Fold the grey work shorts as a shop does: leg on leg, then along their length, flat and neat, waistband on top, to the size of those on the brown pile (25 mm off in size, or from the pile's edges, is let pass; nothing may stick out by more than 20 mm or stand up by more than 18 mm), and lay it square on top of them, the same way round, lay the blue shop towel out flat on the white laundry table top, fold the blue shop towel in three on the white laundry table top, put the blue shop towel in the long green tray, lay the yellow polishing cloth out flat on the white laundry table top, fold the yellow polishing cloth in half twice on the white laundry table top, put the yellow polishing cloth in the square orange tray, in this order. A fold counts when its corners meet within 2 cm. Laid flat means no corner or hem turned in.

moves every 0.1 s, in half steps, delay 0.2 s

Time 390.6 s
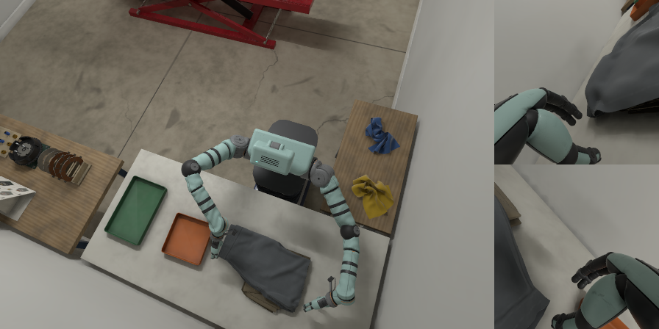C568 R426866276497600495462494408049t513509604i517570606m504570606e404799362 L537881213468593483584536540044t513489604i518432605m503432605e590860295

L470488499i500490500
L470490499499500503500
L472492500497500503500
L470496501
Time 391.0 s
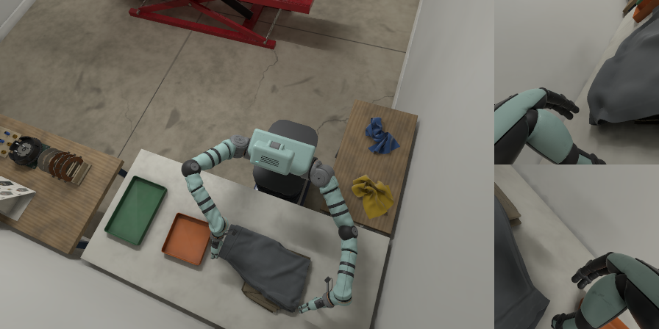C568 R426866276497600495462494408049t513509604i517570606m504570606e404799362 L532880212466593483583538540072t513503605i518418605m503418605e587860294

L470498499
L469502497
L467506498
L474506499
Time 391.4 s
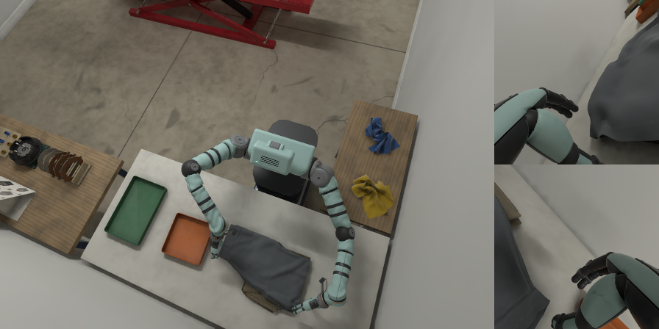C568 R426866276497600495462494408049t513509604i517570606m504570606e404799362 L526879211465592482583540540076t513505604i518417605m503416605e584861292

L484504502
L493500503
hold
hold
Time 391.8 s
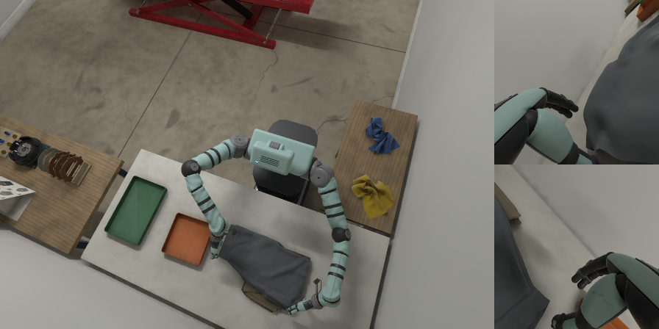C568 R425866276497600495462494408049t513509604i517570606m504570606e404799362 L520882210465592482583539540076t513505604i518417605m503416605e579861291

L496498501
L492500501
L489500500
L489500498
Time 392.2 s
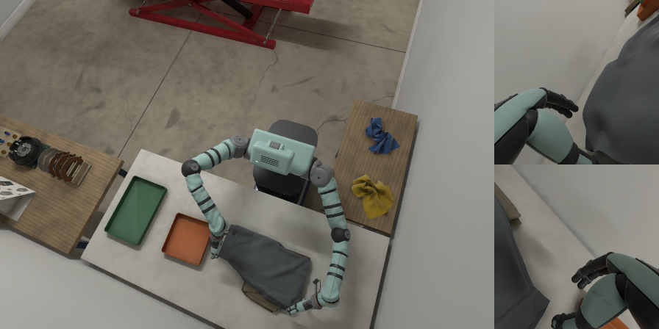C568 R426866276497600495462494408049t513509604i517570606m504570606e404799362 L519882210465592482583540540076t513505604i518417605m503416605e579861291

L489498498
L487496501
L484496504
L485494506
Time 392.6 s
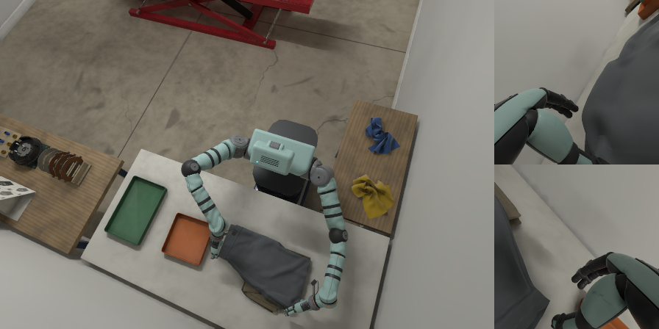C568 R426866276497600495462494408049t513509604i517570606m504570606e404799362 L517883209465592482583540540076t513505604i518417605m503416605e576861290

L488494507
L490496506
hold
hold
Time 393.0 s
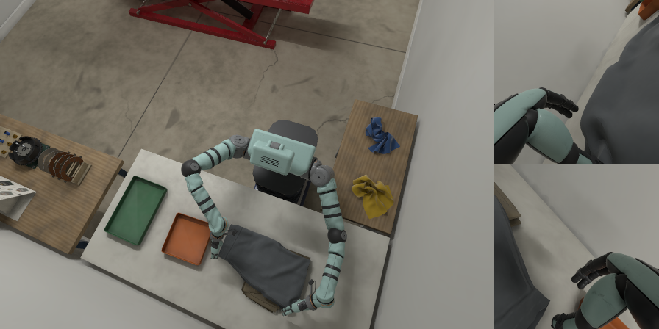C568 R426866276497600495462494408049t513509604i517570606m504570606e404799362 L514883209465592482583539540076t513505604i518417605m503416605e574861290

hold
L498494501
L497494497500498500500
L496496495500496500500
L495498493500496500500
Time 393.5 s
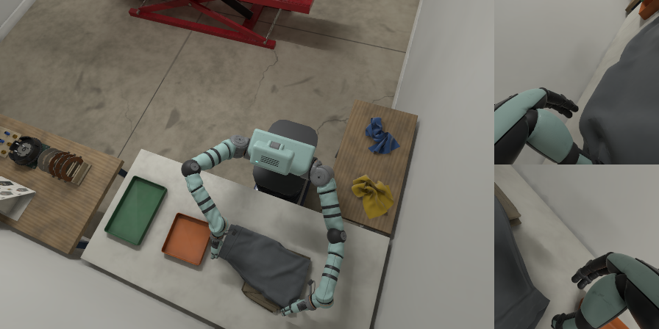C568 R426866276497600495462494408049t513509604i517570606m504570606e404799362 L513882208465592482583540540076t513505604i518417605m503416605e574861290

L495496491500496500500
L495496491498494501500
L495496491498494501500
L495494491500496500500
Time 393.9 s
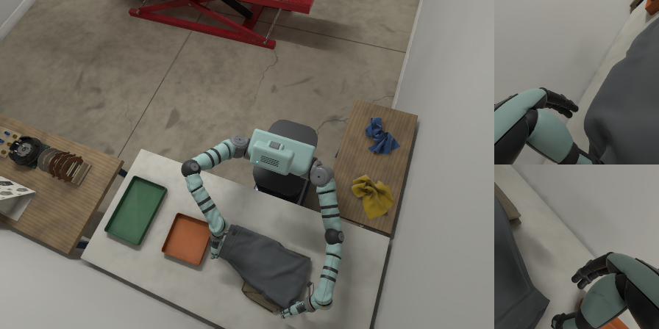C568 R426866276497600495462494408049t513509604i517570606m504570606e404799362 L512882206465592481581540542076t513505604i518417605m503416605e571859289

L495494491500496500500
L495494491500494500500
L496494495
L497496499
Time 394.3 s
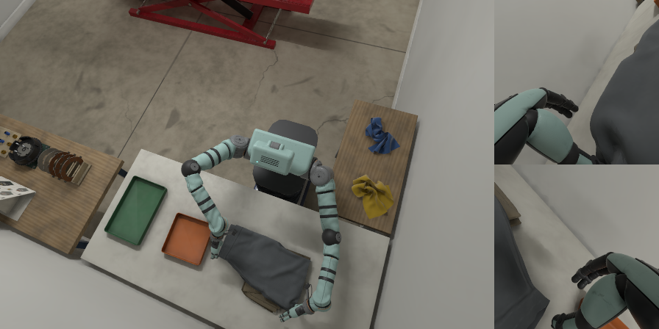C568 R425866276497600495462494408049t513509604i517570606m504570606e404799362 L511883203466592480580540545076t513505604i518417605m503416605e567858288

hold
hold
hold
hold
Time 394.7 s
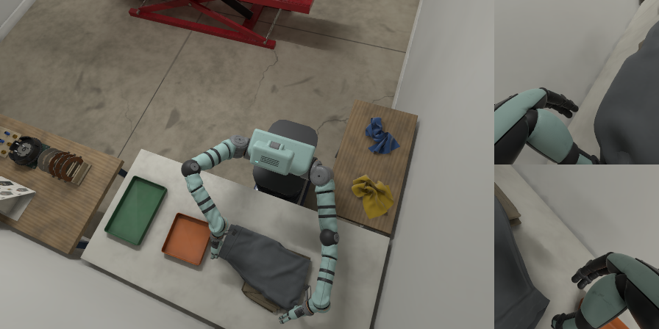C568 R425866276497600495462494408049t513509604i517570606m504570606e404799362 L510883201466592479579540546076t513505604i518417605m503416605e564856288

hold
L503494507
hold
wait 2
L504484509499494498500t500495500i500505500m500505500
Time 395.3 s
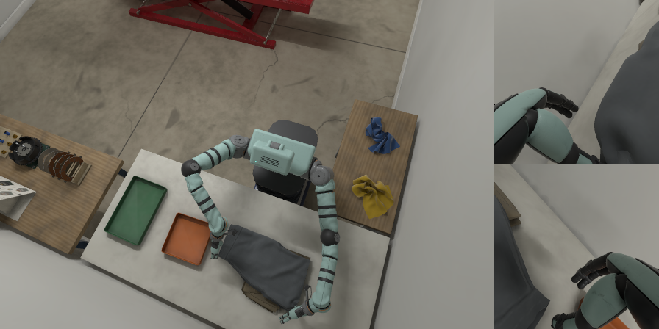C568 R426866276497600495462494408049t513509604i517570606m504570606e404799362 L511882202466592479579540546076t513505604i518417605m503416605e565856288

L511470511501490497500
L516466513503488497500t500495500i500504500m500505500e531490503
L513466516502484495500t500495500i500504500m500505500
L509476522502484495500t500495500i500504500m500505500
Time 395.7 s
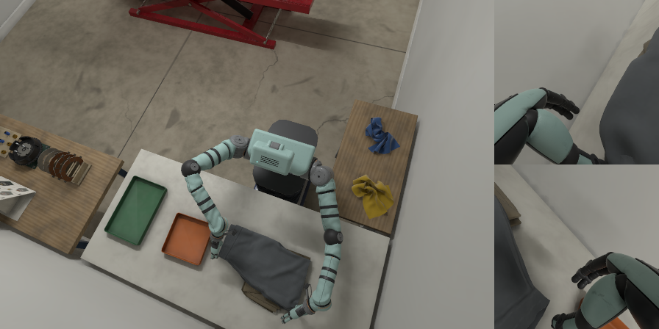C568 R426866276497600495462494408049t513509604i517570606m504570606e404799362 L512879202468592478577538551067t513501605i518421605m503420605e569857288

L503490529503486497500t500495500i500504500m500505500
L499494535504486499500t500495500i500504500m500505500
L494494539504486499500t500495500i500504500m500505500
L490492540503486497500t500496500i500504500m500505500
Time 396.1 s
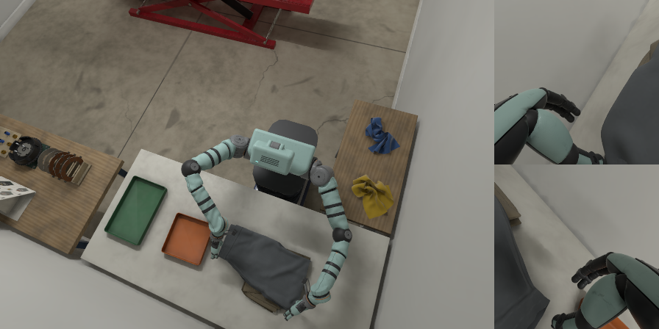C568 R426866276497600495462494408049t513509604i517570606m504570606e404799362 L514875207475594477572534561056t513495605i518426605m503426605e579855290

L489492539503486497500t500496500i500505500m500505500
L489494532503488497500t500496500i500505500m500505500
L490498525503490497500t500496500i500505500m500505500
L491506521t500496500i500505500m500505500
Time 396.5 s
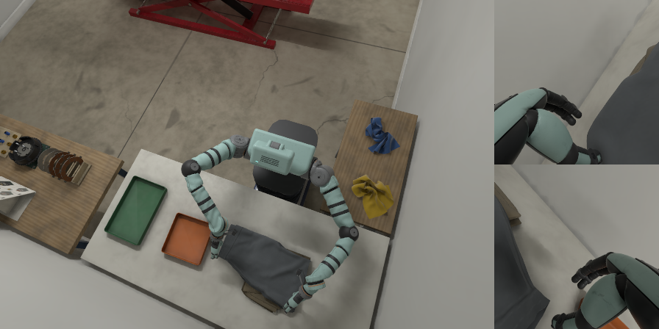C568 R426866276497600495462494408049t513509604i517570606m504570606e404799362 L512875215479595476565532569045t513490605i518431605m504433605e587854292

L493516520t500496500i500505500m500505500
L495524519t500496500i500505500m500505500
L495526515t500496500i500506500m500505500
L497522508t500496500i500506500m500505500
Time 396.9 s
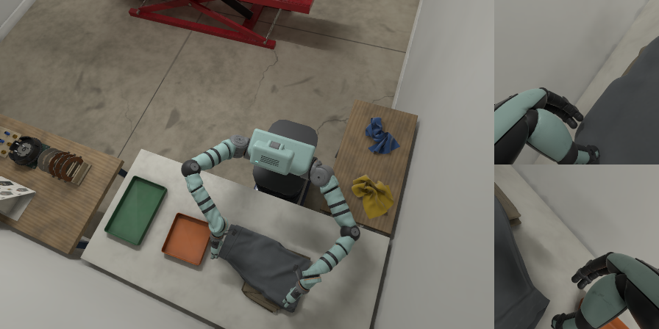C568 R425866276497600495462494408049t513509604i517570606m504570606e404799362 L510878219481595476563530571035t513485605i518438605m504439605e589854293

L496516501t500496500i500506500m500505500
L494512490t500495500i500506500m500505500
L494514479i500506500m500505500
L492516473t500496500i500506500m500505500
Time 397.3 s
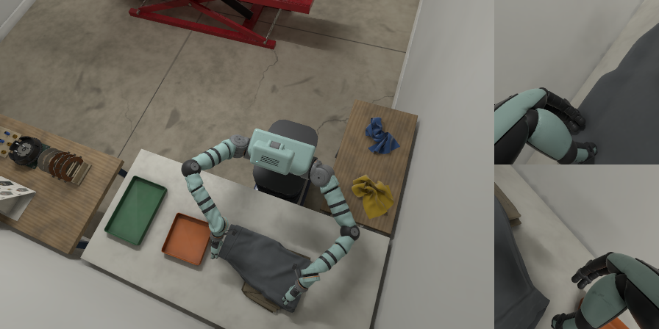C568 R426866276497600495462494408049t513509604i517570606m504570606e404799362 L509882220481595476563530571024t513481604i518445606m504445605e589857293

L491518471500500500500t499496500i500505500m500505500
L491518471
L491518471t498497501
L491518471t498498501
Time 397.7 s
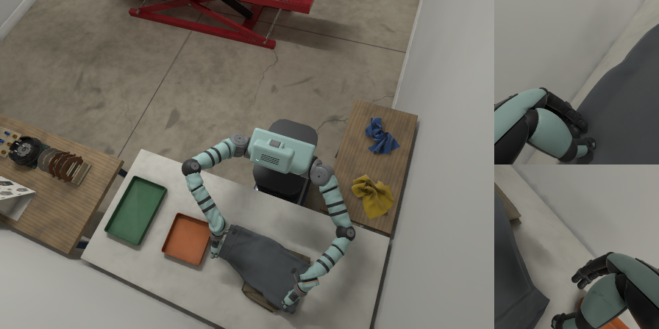C568 R426866277497600495462494408049t513509604i517570606m504570606e404799362 L508882215481595477563530571012t515476604i518451606m504451605e584857292

L490516469t498496499i500506498m500503499
L490518469498498501500t499483494i499515494m500508497
L490518469t500474488i498521490m500511495
L491512471496496501500t500481491i499516492
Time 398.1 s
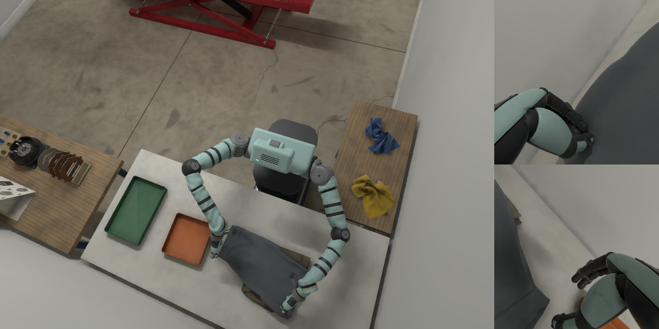C568 R425866277497600495462494408049t513509604i517570606m504570606e404800362 L506883210481595477563530572002t516470603i517456605m504454605e577857290

L492508473494496502500t501486494i499515493
L494500479494496502500t500507504i500493502m500491504
L494490485496496501500i500492501
L500474489496494501500i501495501
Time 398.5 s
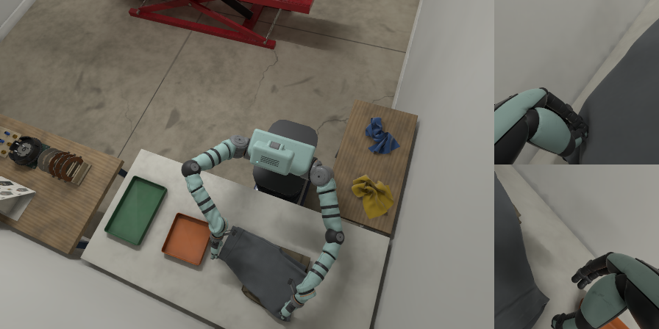C568 R425866276497600495462494408049t513509604i517570606m504570606e404799362 L503886203480595475561532572000t513463601i517458605m503461602e571858289

L507458491498492501500
L509456495500492500500
L506462500
L505476502500498500500
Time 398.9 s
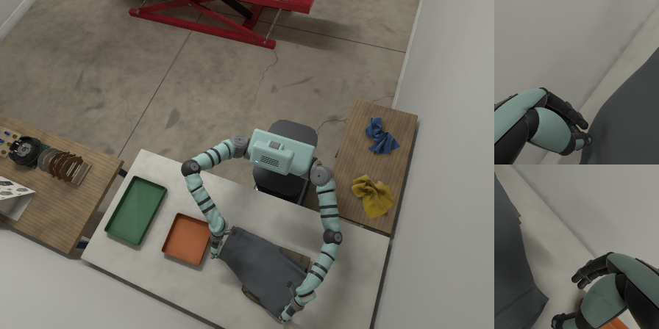C568 R425866276497600495462494408049t513509604i517570606m504570606e404799362 L504880200481594473557533575004t513469605i518452606m503453605e568855288

hold
hold
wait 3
L499498503
hold
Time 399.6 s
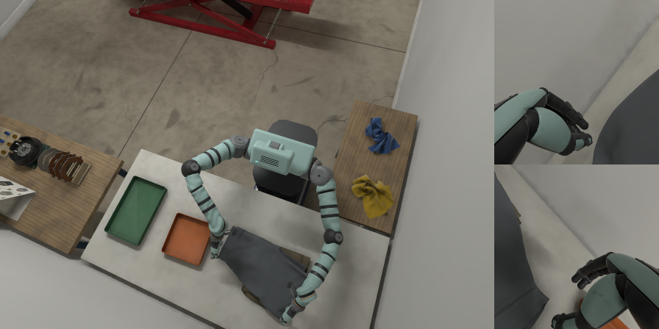C568 R425866276497600495462494408049t513509604i517570606m504570606e404799362 L505877199481594473556533576005t513469605i518452606m503452605e568853287

hold
hold
L517486511499498498500t500505500i500496500m500495500
L534472517501498497500t500510500i500490500m500489500e529486504
L550462528505500496500t500515500i500485500m500485500
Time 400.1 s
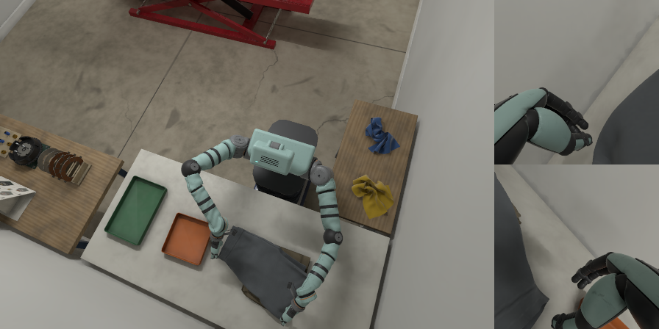C568 R425866276497600495462494408049t513509604i517570606m504570606e404799362 L504877199481594473556533576005t513469605i518452606m503452605e568853287

L560458539507500497500t500513500i500487500m500487500
L560466545507498497500t500509500
L557476547505498496500
L553484552505498496500
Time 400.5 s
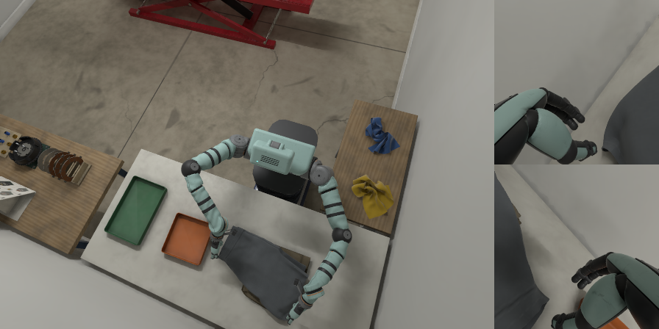C568 R426866276497600495462494408049t513509604i517570606m504570606e404799362 L515870204484595475556530577032t513483605i518438606m503438605e580849289

L551490560506498498500
L553490565504498499500
L554488567504498499500
L550490568504498499500
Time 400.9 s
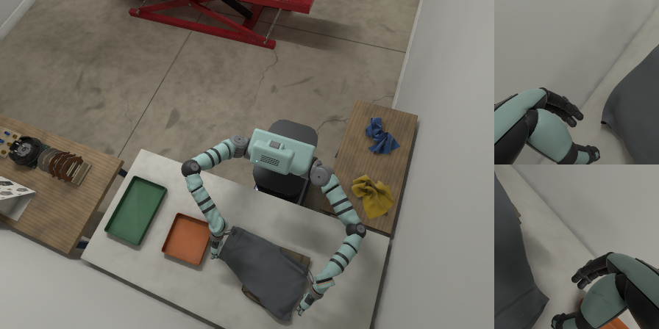C568 R426866276497600495462494408049t513509604i517570606m504570606e404799362 L527867215487597478555526579039t513487605i518435606m503435605e596847295

L544494569504498499500e557464547
L534500571503498501500
L529506575499496503500
L523512577495496504500
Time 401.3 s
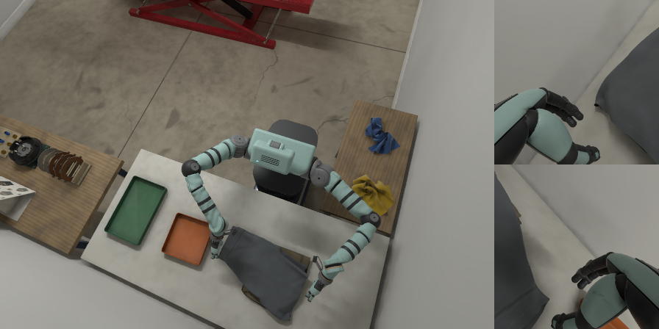C568 R426866276497600495462494408049t513509604i517570606m504570606e404799362 L539865230488597478554525581039t513487605i518435606m503435605e612839306

L517514577495498504500
L510514565497498503500
L501510547
L499506526500500500500
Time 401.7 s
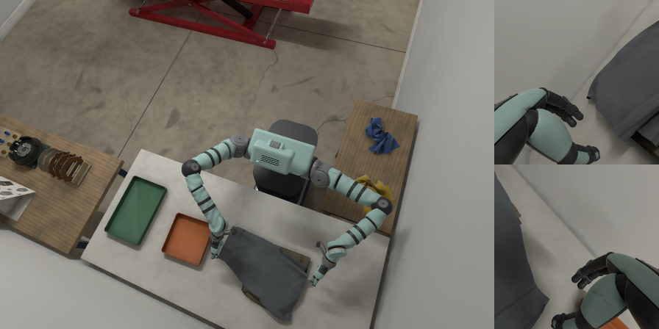C568 R426866276497600495462494408049t513509604i517570606m504570606e404799362 L544868246486596475551529581039t513487605i518435606m503435605e622827320

hold
hold
hold
L490500497502498499500
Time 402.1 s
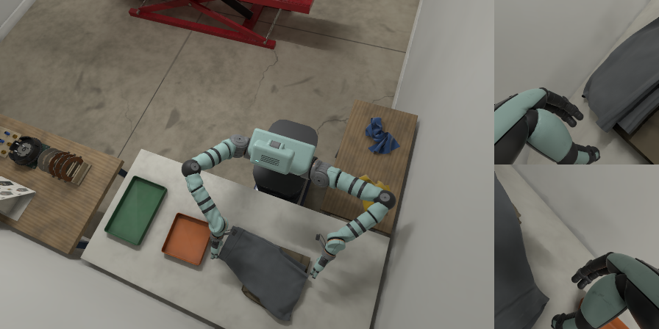C568 R426866276497600495462494408049t513509604i517570606m504570606e404799362 L544870252486595474550530581039t513487605i518435606m503435605e623822324

L479506491506496498500
L473512485509494495500
L471516481510492494500
L475516484509492495500
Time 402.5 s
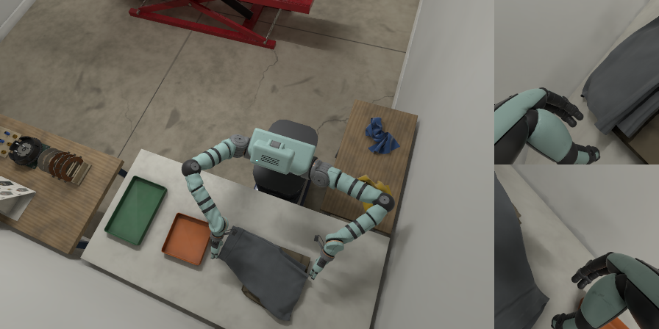C568 R426866276497600495462494408049t513509604i517570606m504570606e404799362 L542871250487596476549528583039t513487605i518435606m503435605e622827320

L481516490507494495500
L486516497507496495500
L489518498505496496500
L491520499505496496500
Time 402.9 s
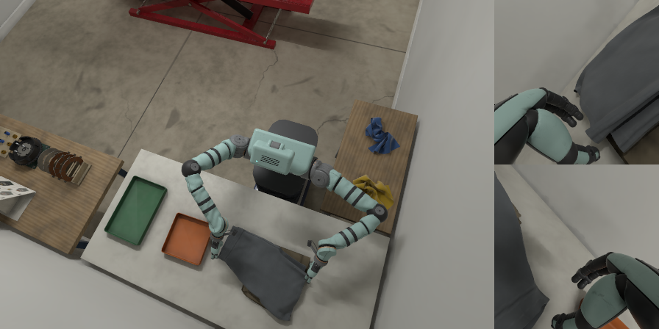C568 R426866276497600495462494408049t513509604i517570606m504570606e404799362 L537876247492598482545519587039t513487605i518435606m503435605e617838312

L496518500
L497514499504498499500
L498508501
L499502503
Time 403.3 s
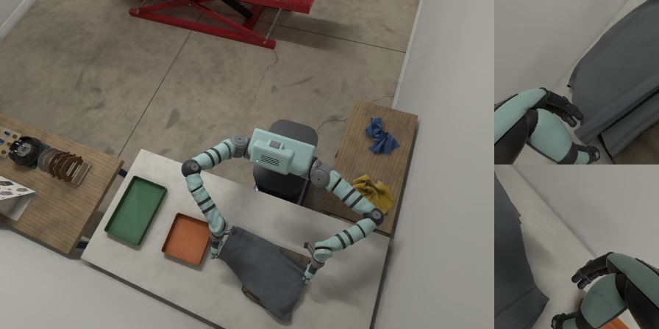C568 R426866276497600495462494408049t513509604i517570606m504570606e404799362 L535881246495599486544515589039t513487605i518435606m503435605e614842309

hold
hold
L499496503t500496500i500505500m500503500
L497496503t500493500i500507500m500505500
Li500507500m500505500
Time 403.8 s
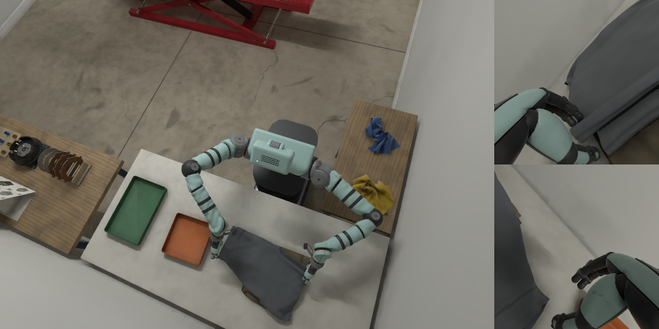C568 R426866276497600495462494408049t513509604i517570606m504570606e404799362 L535882246495599488543513589039t513487605i518435606m503435605e614843308

Lt500495500i500507500m500505500
Lt500495500i500507500m500505500
Lt500495500i500507500m500505500
Lt500495500i500508500m500506500
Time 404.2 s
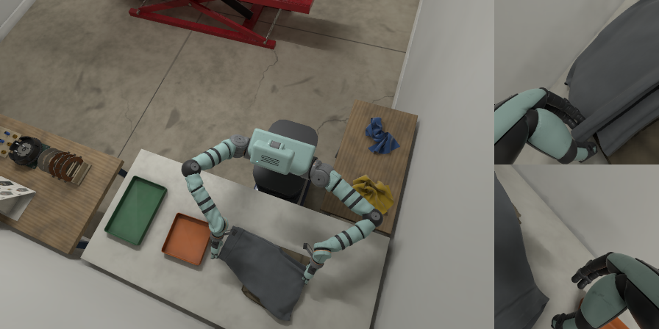C568 R426866276497600495462494408049t513509604i517570606m504570606e404799362 L535882246496599488543513589026t513480605i518443606m503440605e614843308

Lt500495500i500508500m500506500
Lt500495500i499508499m500506500
Lt500494500i499509499m500506500
Lt500494500i500508498m500506500
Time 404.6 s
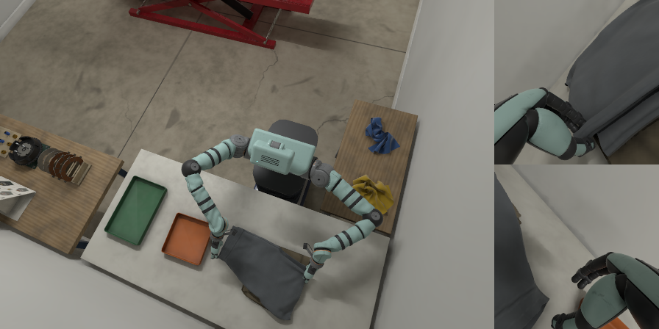C568 R426866276497600495462494408049t513509604i517570606m504570606e404799362 L535882246495599487543513589013t513475605i518451607m503447606e614843308

Lt500493499m500506499
Lt500491499m500506499
Lt500491499i499502499m500506500
Lt500496499m500505500
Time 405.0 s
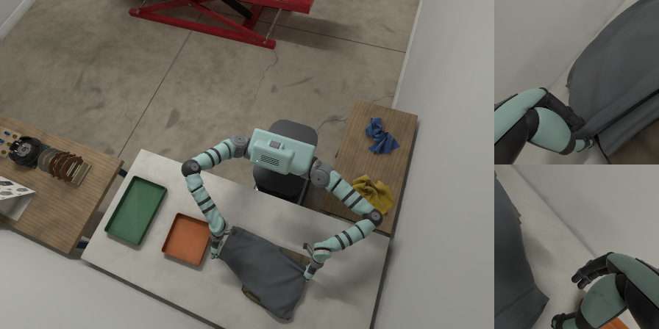C568 R426866276497600495462494408049t513509604i517570606m504570606e404799362 L535882246495599487543513589002t513472606i518458605m503454605e614843308

L500496504t500491497i499505498m500502499
L500492506t502477491i498513494m501505496
L502490512496498501500t504465483i497520489m501508494
L505488517493498503500t505460478i496523486m501510493
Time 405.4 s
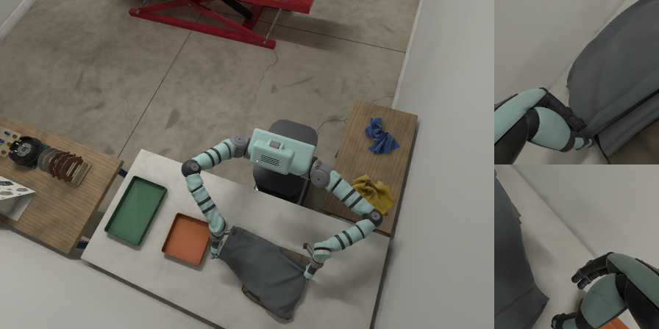C568 R426866276497600495462494408049t513509604i517570606m504570606e404799362 L535882246495599487543513589000t512471606i518459605m503459606e614843308

L506490521493500503500m501510494
L504492522491500504500
L502494523489500504500
L503496525488500507500
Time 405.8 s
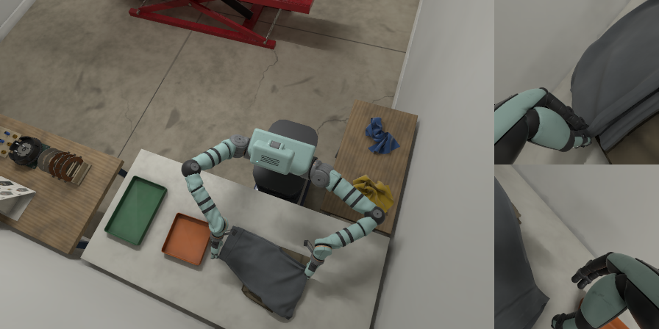C568 R426866276497600495462494408049t513509604i517570606m504570606e404799362 L536881249494598483542518589000t512468605i518459605m504460604e616841311

L501496525490500506500
L500496522493502503500
L499496513494502502500
L498498507
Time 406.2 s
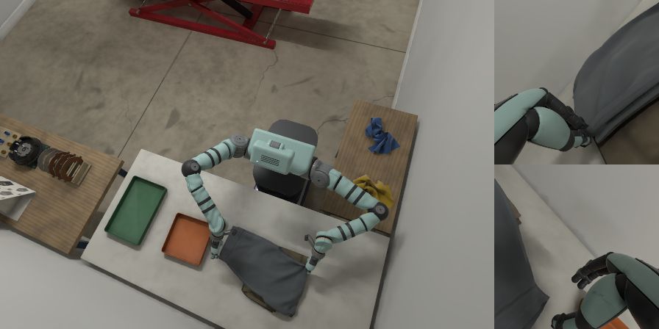C568 R426866276497600495462494408049t513509604i517570606m504570606e404799362 L536880253489596475541527587000t512468605i518459605m504460604e620838315

L500498504
hold
hold
hold
